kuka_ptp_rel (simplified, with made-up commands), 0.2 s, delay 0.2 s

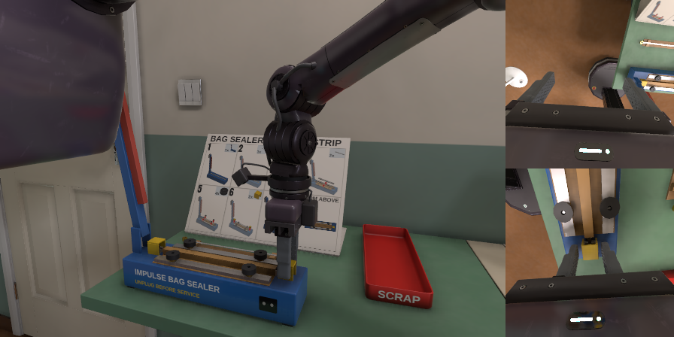R joints 98 57 -124 122 -65 -11 62, 359 -234 83, 0 0 -100, 100 -1 0, 36. L joints 138 44 -130 97 -84 32 132, 494 288 347, 0 0 -100, 0 -100 0, 110. Torso joints 778. Base. Camera -130 -349 341, 92 33 -18, 34 -94 0

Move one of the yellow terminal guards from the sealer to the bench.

R: PTP_REL {A1 0.05, A2 -0.01, A3 0.01, A4 -0.14, A5 -0.14, A6 0.20, A7 -0.06}
R: GRIP(31.0)
